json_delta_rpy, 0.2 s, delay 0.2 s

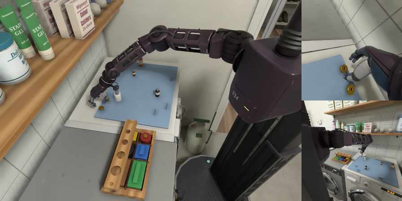R 602 -381 907, 0 0 -100, 100 9 0, 43, tips 13 12 104, 20 67 105, 5 67 106, -8 33 55, -18 33 50. Base. Camera 520 323 1603, -18 -67 -72, -96 27 -1

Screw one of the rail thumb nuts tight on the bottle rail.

{"arm": {"position": {"x": 0.3, "y": 0.1, "z": 0.0}}}
